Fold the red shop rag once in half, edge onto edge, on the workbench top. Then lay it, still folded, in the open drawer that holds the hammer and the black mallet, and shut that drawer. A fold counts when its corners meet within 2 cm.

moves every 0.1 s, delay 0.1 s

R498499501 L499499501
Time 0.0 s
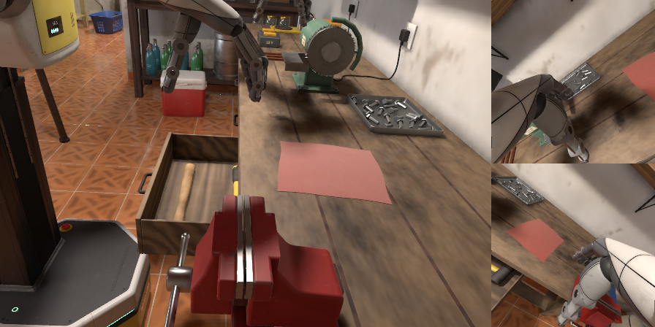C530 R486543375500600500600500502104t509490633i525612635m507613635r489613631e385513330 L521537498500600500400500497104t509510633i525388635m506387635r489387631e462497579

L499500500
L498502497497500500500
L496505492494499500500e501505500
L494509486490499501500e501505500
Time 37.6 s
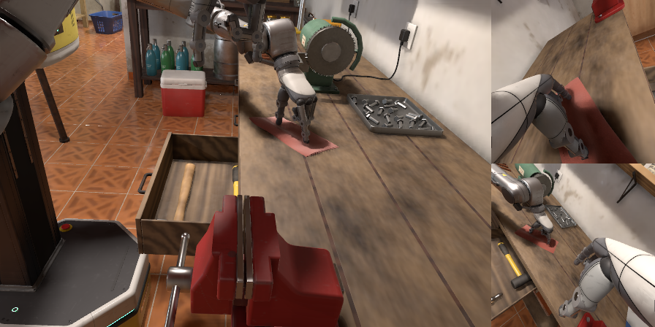C530 R491535391501600500590500544057t510501634i516601635m507547580r489543571e414541341 L531595456501600499439501579068t509506634i516392635m507453580r489457571e466545550

L495502501499484500500
L493501501499483500500i501502501
L491501501500483499500i501503501
L490502501500483499500i500504501
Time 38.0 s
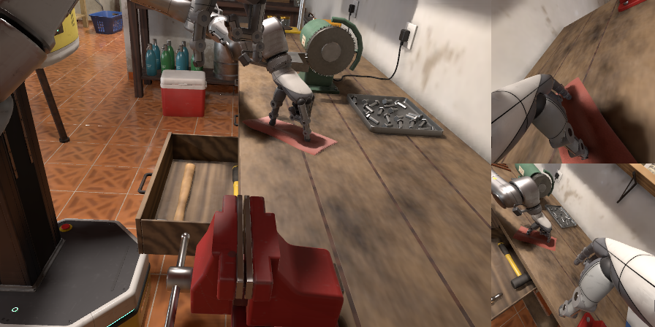C530 R491535391501600500590500544057t510501634i516601635m507547580r489543571e414541341 L529595456501600499422501562067t509506634i516392635m507453580r489457571e464549550

L489502501500483500500i500505501
L488501501500483500500e498507494
L488501501500484500500i500504501
L489502501500484500500i500504501
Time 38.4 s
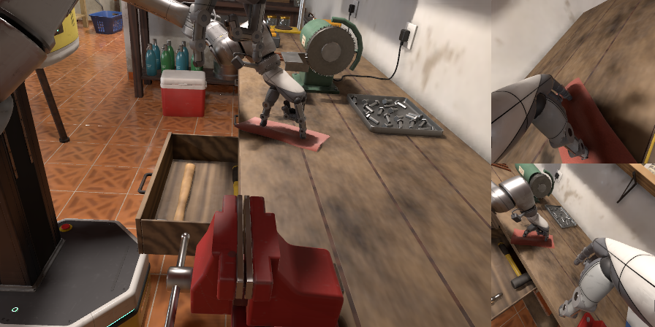C530 R491536391501600500590500544057t510501634i516601635m507547580r489543571e414542341 L525595457501600500409501541066t509506634i517395636m507453580r489457571e463552549

L489502500500483500500i500504501
L488502500500483500500
L488502500500483500500i500504501
L488502501500483500500
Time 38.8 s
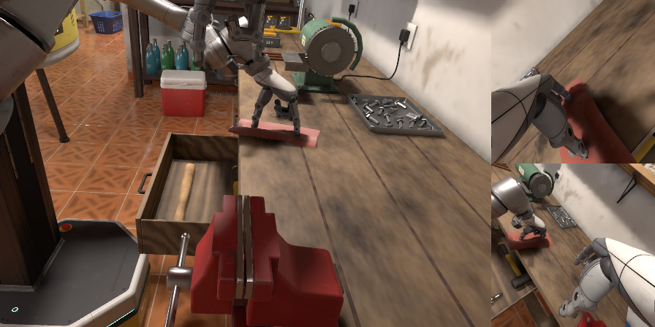C530 R491535391501600500590500544057t510501634i516601635m507547580r489543571e414541341 L522595457501600499402501521065t509506634i517396636m507453580r489457571e462555545

L488502501500485500500
L492502501501490500500
Li500502500
hold
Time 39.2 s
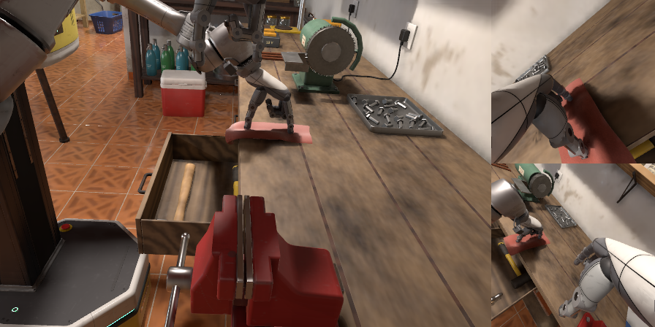C530 R491535391501600500590500544057t510501634i516601635m507547580r489543571e414541341 L518595457502600500400502501065t509506634i517397637m507453580r489457571e461558541

hold
hold
Li499502501
hold
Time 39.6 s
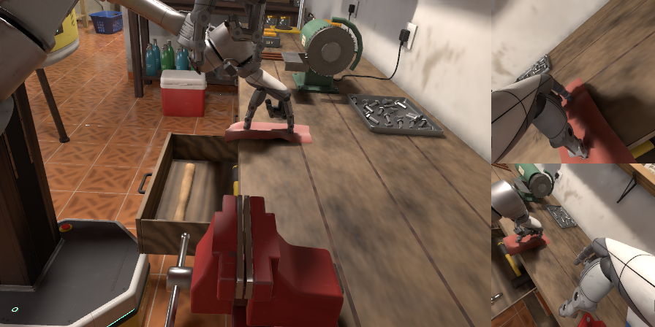C530 R491535391501600500590500544057t510501634i516601635m507547580r489543571e414541341 L518595457501600500400501500065t509506634i517396636m507453580r489457571e461558541

hold
hold
L496489502t500499500i500498499e504492501
L492476502t500494501i500499500m500500499
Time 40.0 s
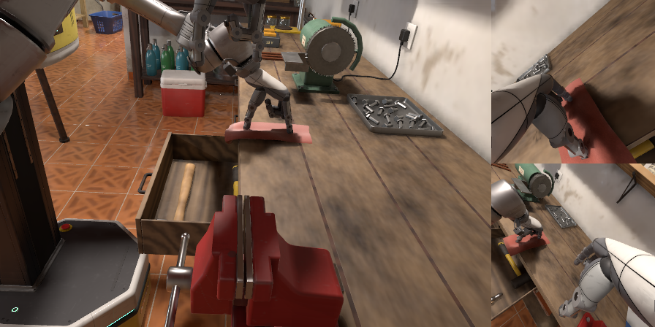C530 R491535391501600500590500544057t510501634i516601635m507547580r489543571e414541341 L518595457502600500400502500065t509506634i516397637m507453580r489457571e461558541

L486475502499501494500t500488502i500504501m500500497r500499497
L479482501499503488500t500489502i500504501m500500496r500500497
L475488501500504484500t500502499i500495499m500500502r500500501
L473492502500504483500t500503498i500496498m500500503
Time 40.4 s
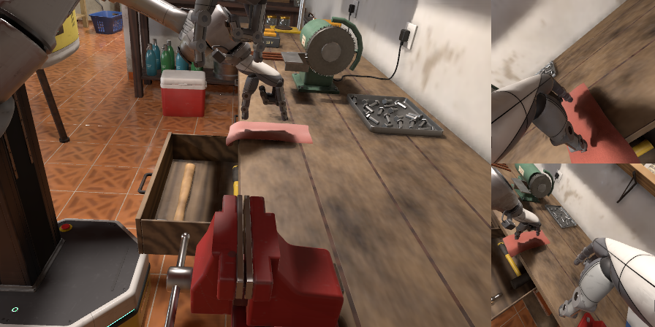C530 R491535391501600500590500544057t510501634i516601635m507547580r489543571e414541341 L512586458514599499401514503052t511495636i516401638m507453577r489457568e461557546

L472495502499504482500t499504498i500500498
L472496502499504482500t500498499i500504498e494509512
L473498501500504482500t501496500i500504498e495507510
L474500502500504483500t501495500i500505499e494509508
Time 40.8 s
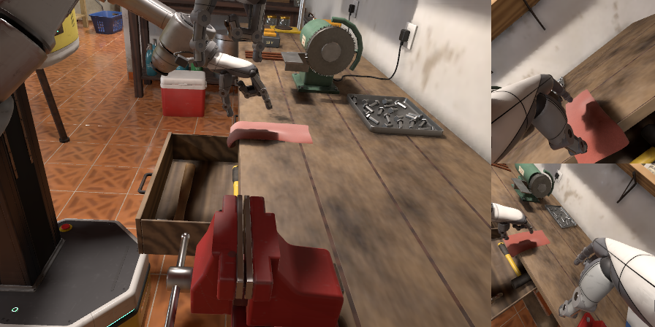C530 R491535391500600500590500544057t510501634i516601635m507547580r489543571e414541341 L502583458539592495409540508054t511498634i516401636m507453580r489457571e459561551

L476504502499503483500t501495500i500505500e493511505
L478508501499501483500t501495500i500506500e493513500
L480512500500497483500t501495500i500505500e492516492
L481516500500495483500t501495500i500504500
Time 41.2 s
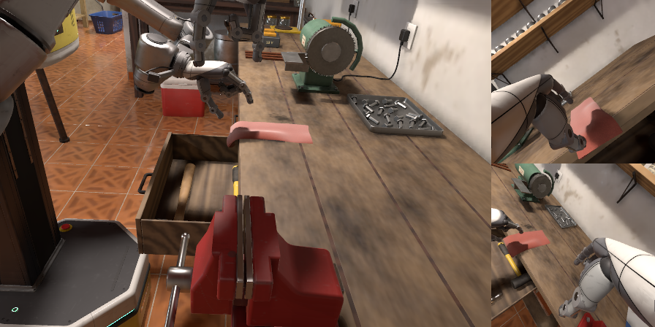C530 R491536391501600500590500544057t510501634i516601635m507547580r489543571e414542341 L493584459561579492422562509045t512492634i516408635m507453580r489457571e456567552

L483519499500494482500t500497500i500503500e485526485
L484523499499493483500t500493500i500508500m500500498r500500498e478533484
L485524499499493483500t500499500i500501500m500500501r500500501e474534484
L486523499500494484500t500498500i500503500m500500501r500500501e475531485
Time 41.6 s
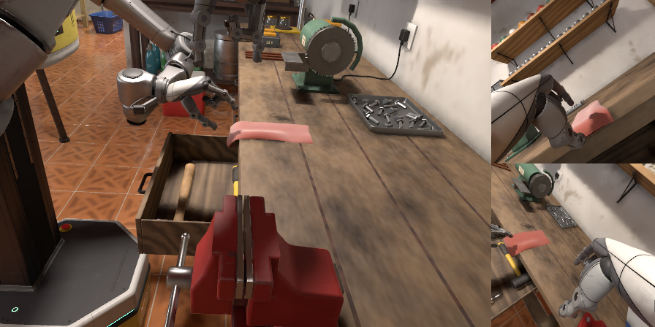C530 R491535391500600500590500544057t510501634i516601635m507547580r489543571e414541341 L487592459580560498440580501035t513485634i516415635m507453579r489456570e447580546

L491515500500496490500t500501500i500497500e484519490
Le494506496
hold
L499499501
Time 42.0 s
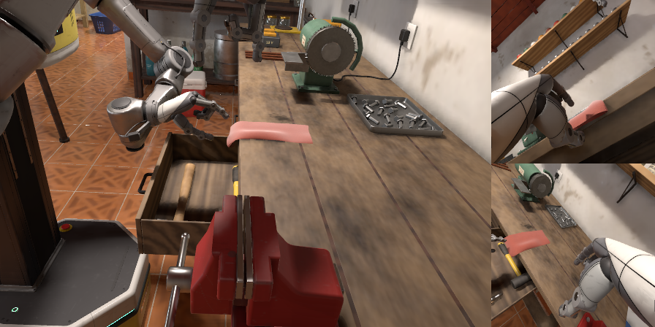C530 R491535391501600500590500544057t510501634i516601635m507547580r489543571e414541341 L484597459587550502450587498036t513486634i516413635m507453580r489457571e442585543

L500500501
L508506501e496505502
L517511502e492509504
L521509503e495504503
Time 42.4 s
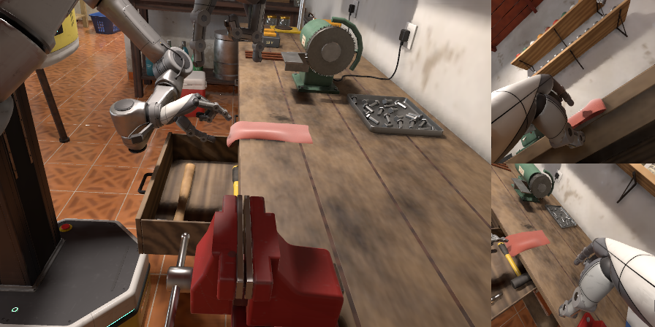C530 R491536391501600500590500544057t510501634i516601635m507547580r489543571e414542341 L488600459586550502450586498037t513486634i516412635m507453580r489456571e441587544

L520504503e502498502
L519501502e505494501
L518499502t500499500i500502500e506494501
L511497502t501496500i500505500
